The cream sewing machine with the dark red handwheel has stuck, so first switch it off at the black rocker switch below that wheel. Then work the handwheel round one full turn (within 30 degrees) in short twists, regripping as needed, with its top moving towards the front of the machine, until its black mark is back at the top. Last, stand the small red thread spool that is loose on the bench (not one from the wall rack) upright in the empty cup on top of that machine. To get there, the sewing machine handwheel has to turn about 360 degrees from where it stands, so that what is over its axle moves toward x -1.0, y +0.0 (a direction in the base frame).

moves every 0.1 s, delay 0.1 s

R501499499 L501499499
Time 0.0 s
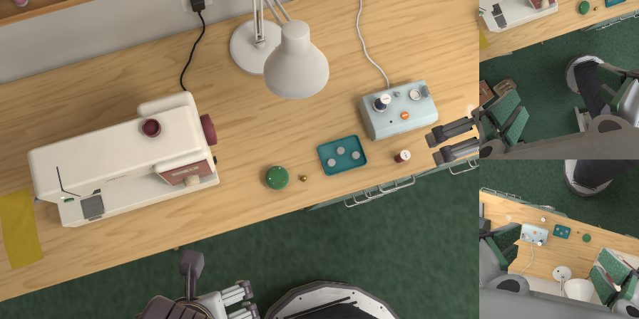C579 R588667293500600500405500470112e670653254 L487664229500600500596500529112e455618134

R501500499 L501500499
R501504499e498505501 L501504499e501504503
R501509499e498511501 L501509498e501510503
R501514498e498517501 L501514498e501516503
R501518499e498520501 L501518499e501519503
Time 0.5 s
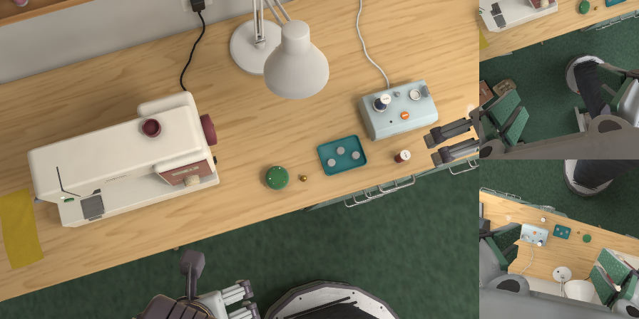C579 R588669293500600500405500470112e671655254 L487666229500600500596500529112e455620134

R500523499e498523501 L500523499e500522503
R501526499e499526501 L500527499e499523503
R501524498e499524501 L501523499e500522503
R501520499e498522501 L501520499e501521503
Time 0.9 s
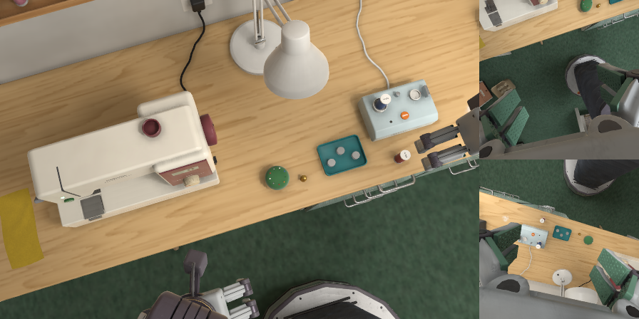C579 R588679293500600500405500470112e671665254 L487676229500600500596500529112e455629134

R501520499e498522501 L501520498e501521503
R501519499e498522501 L500520498e500521503
R500520498e498522501 L500519499e500520503
R500518499e498521501 L501518499e501519503
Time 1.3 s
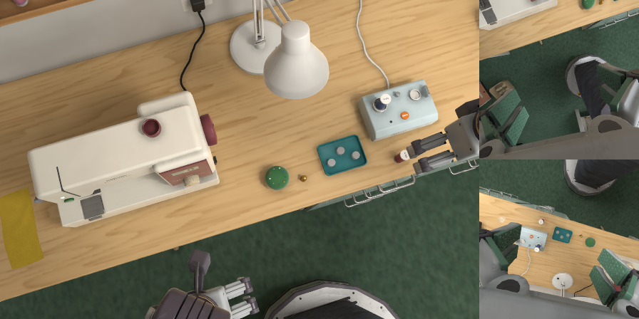C579 R588689293500600500405500470112e671674254 L487686229500600500596500529112e455638134

R500518499e498520501 L501518499e501519503
R501517499e498520501 L501518499e501519503
R501519498e498521501 L500519499e501520503
R501521499e499522501 L501521499e500521503
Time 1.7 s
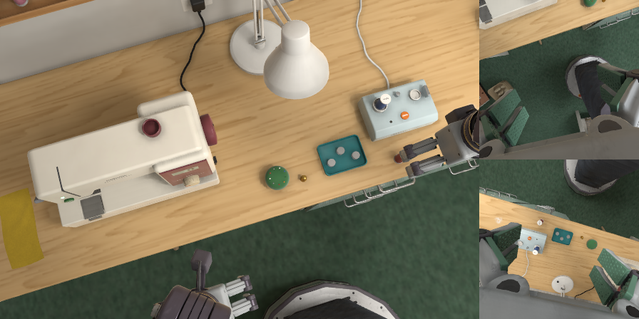C579 R588697293500600500405500470112e671682254 L487694229500600500596500529112e455646134

R501520499e498521501 L501519499e500521503
R501519499e498521501 L501519499e501520503
R501519499e498522501 L500519499e501520502
R500519499e498522501 L501519498e501520503
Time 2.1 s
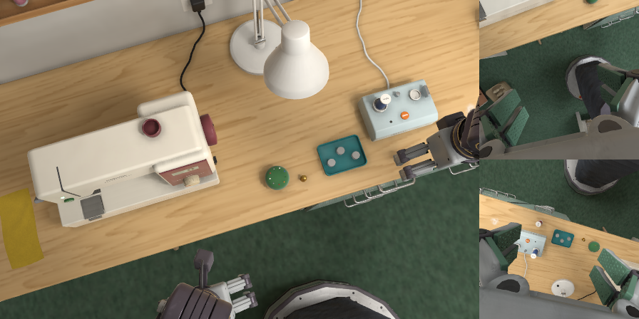C579 R588706293500600500405500470112e671691254 L487703229500600500596500530112e455655134

R500519499e498521501 L501518499e501520503
R501520499e498521501 L501520499e501521503
R501521499e499522501 L500521499e501522503
R501521499e498523501 L500521499e500522503
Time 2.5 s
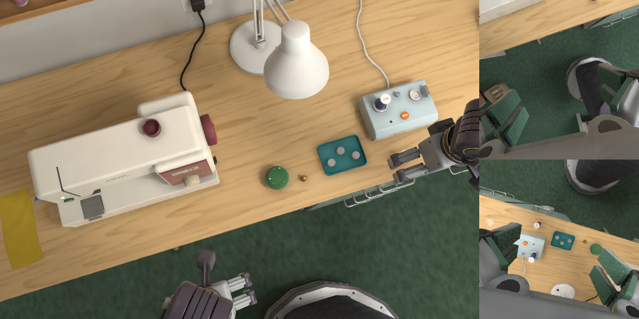C579 R588714293500600500405500470112e671700254 L487711229500600500596500529112e455664134

R500519499e498522501 L500519499e501521503
R500515499e497520501 L501515499e502520503
R501510499e497515500 L501510498e502515502
R501504498e498508501 L501505498e501508503
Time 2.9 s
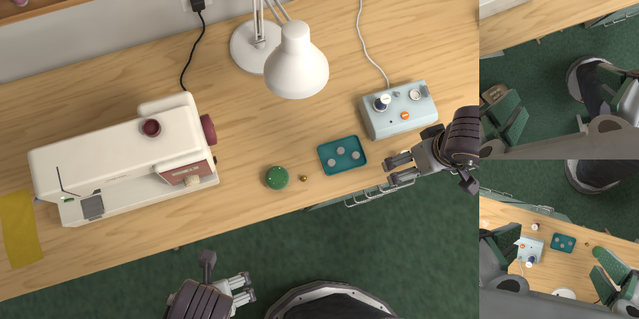C579 R588723293500600500405500470112e670709254 L487720229500600500596500530112e455673134

hold
hold
hold
hold
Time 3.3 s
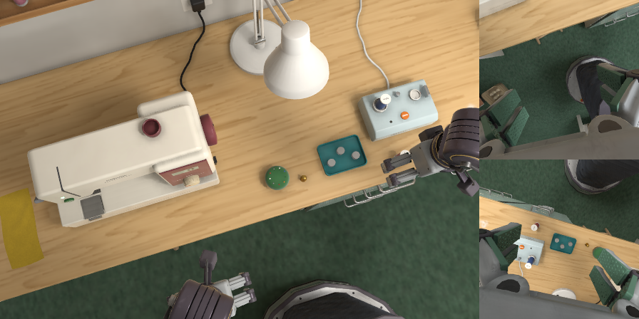C579 R588724292500600500405500470112e670710254 L487721229500600500596500529112e455675134

R500501499500500500494
R498506499499503501500e501499499 L501499499
R494512498498505502486e503496497
R492517497498507502500e501495498
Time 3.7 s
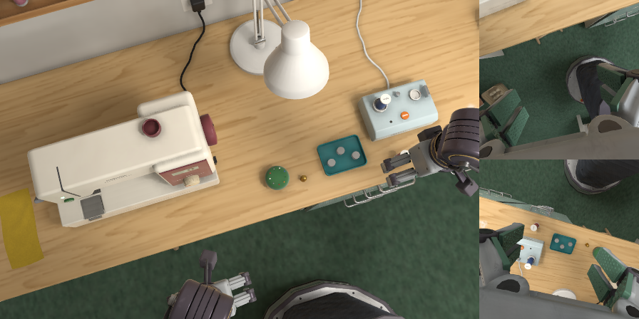C579 R588725292500600500404500471106e670710254 L487721229500600500596500529112e455675134

R490520497497509502487e501496498
R488522497497510503500e499501501
R486523497496511504487e498507503
R484523497496512504500
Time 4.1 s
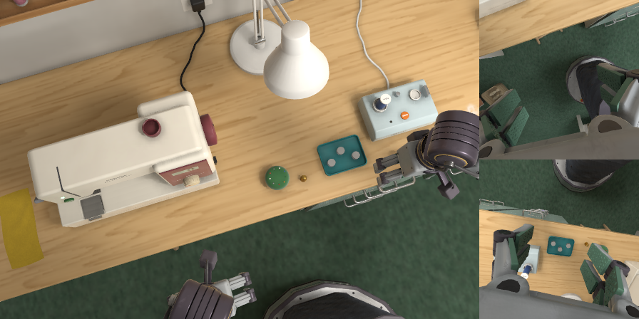C579 R583734292497600496402496483086e671709253 L487721229500600500596500529112e455675134

R483524497495513504487
R480525498495514504500
R477526500495515504487
R474525501495516505500
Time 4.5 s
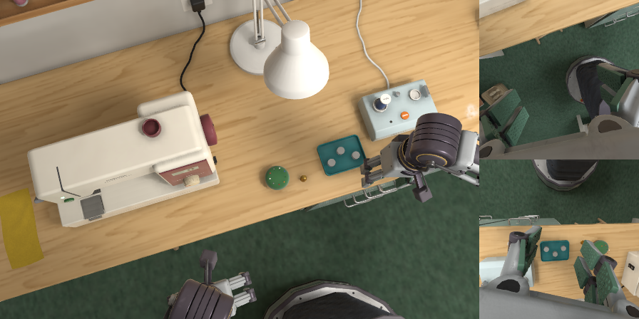C579 R576744291490599490401490502065e670713255 L487721229500600500596500529112e455676134

R473524501495516505488
R472522501495516505500
R471521501495517505488
R468520502494518506500
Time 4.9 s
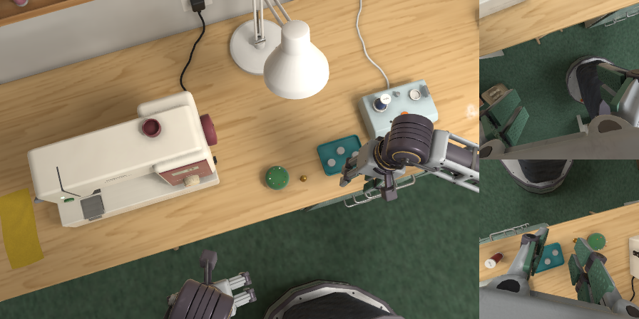C579 R564755291481597486404486526045e665718258 L487721229500600500596500529112e455676134

R467520504494518506488e484510506
R466519506494519506500e482508506
R465518507494519506488
R465517508494519506500
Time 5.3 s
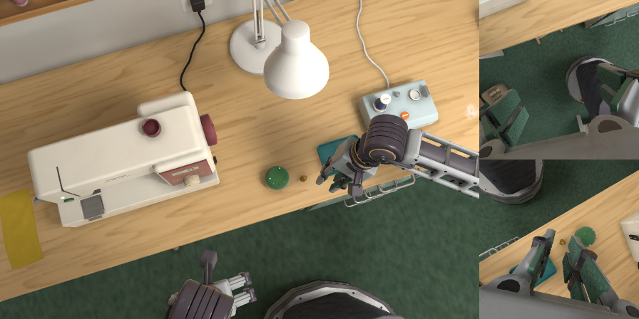C579 R550763293470594483416483551025e658722260 L487721229500600500596500529112e455675134

R465516509494518506490
R466514510495518506500
R466513509495519506493
R467512508494519506500
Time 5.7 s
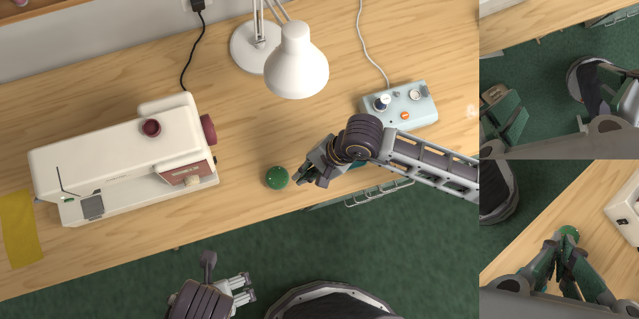C579 R535771297459590484434483573004e650726262 L487721229500600500596500529112e455675134

R469510508494518506500
R471510508495517505500
R473510508495517505500
R474509508496516505500
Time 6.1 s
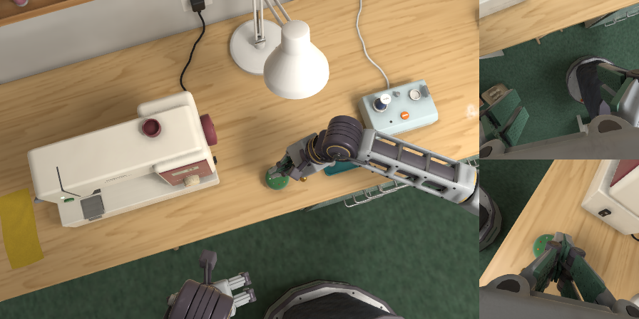C579 R522776300450586488456487589000e642730263 L487721229500600500596500529112e455675134

R476508508496516505500
R476507508496515505500
R477507508496514505500
R480506507496513504500
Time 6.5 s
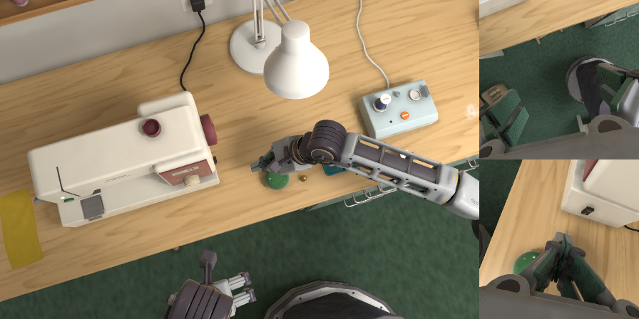C579 R511781304442581494477491597000e635733263 L487721229500600500596500529112e455675134

R482506506496512503500e484503498
R485505505497511503500e484501499
R486504504498510503500
R489504503498508503500
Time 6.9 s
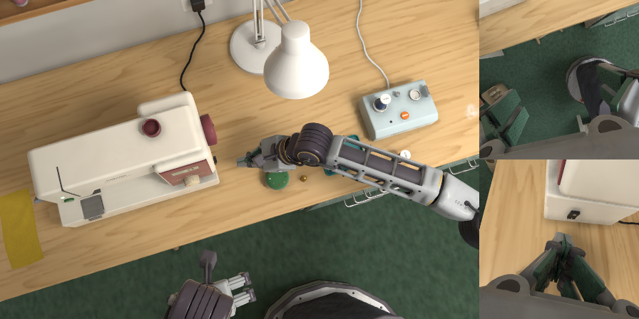C579 R502784306438579499495497600000e629734262 L487721229500600500596500530112e455675134

R491501503498506503500
R497501502499504501500
R500500500
hold
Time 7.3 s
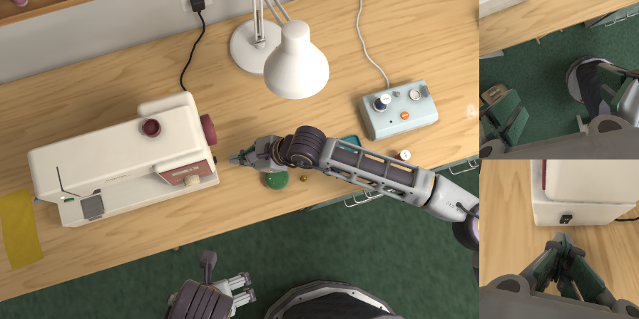C579 R498786308436577503504500600000e626735262 L487721229500600500596500529112e455676134

hold
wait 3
R502497498
hold
hold
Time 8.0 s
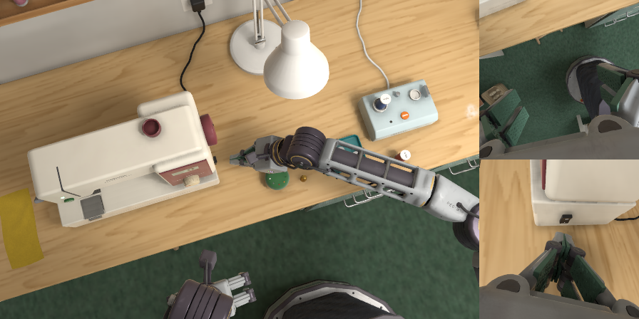C579 R499786307436577503504500600000e627734262 L487721229500600500596500529112e455676134

hold
R500500501
R498502503
R495503503
R494503503500500501500
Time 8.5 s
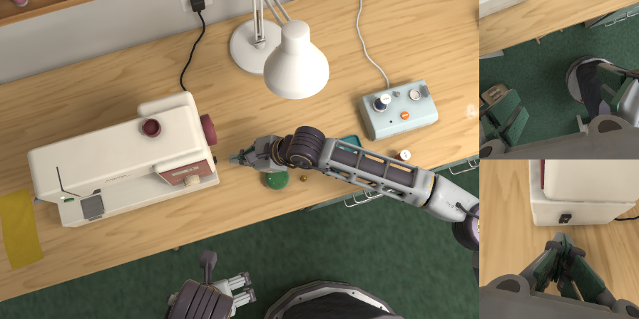C579 R498786308436577503504500600000e626735262 L487721229500600500596500529112e455676134

R494502503
R495502503
R494502502
R494502502
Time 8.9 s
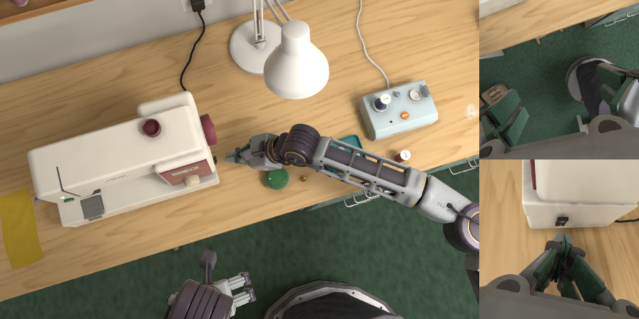C579 R495788310436577503504500600000e622737261 L487721229500600500596500529112e455676134

R494501500
R496500499
R497499499
R498498499
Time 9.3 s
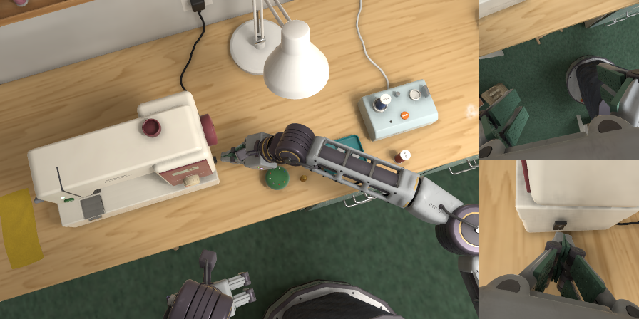C579 R492789310436577503504500600000e618738260 L487721229500600500596500529112e455676134

R499498498
hold
hold
hold
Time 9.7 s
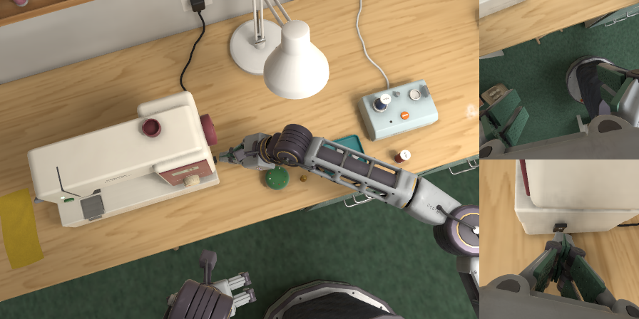C579 R492789310436577503504500600000e617738260 L487721229500600500596500529112e455676134

R501498499
R500497498
R499497497
hold
R500498498
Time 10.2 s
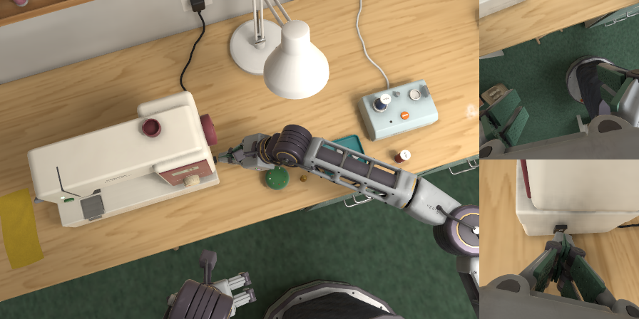C579 R491789310436577503504500600000e617738260 L487721229500600500596500529112e455676134

R499498499
hold
R499498499
hold
